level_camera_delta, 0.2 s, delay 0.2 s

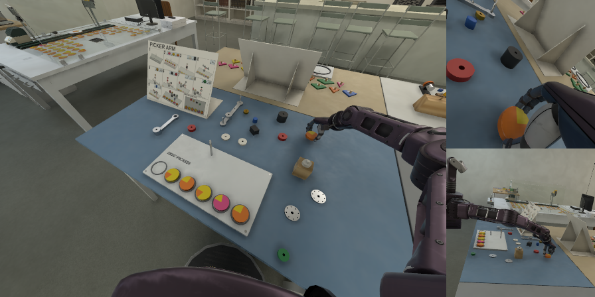R 398 476 468, 0 100 0, -10 0 100, 45, tips 13 10 104, 20 68 105, 5 68 105, -8 33 49, -18 34 44. Base. Camera 512, 0 78 63, 100 0 0

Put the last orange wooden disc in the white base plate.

R470440489499499500485t501519497i499491499m500490498r499501499l500501498
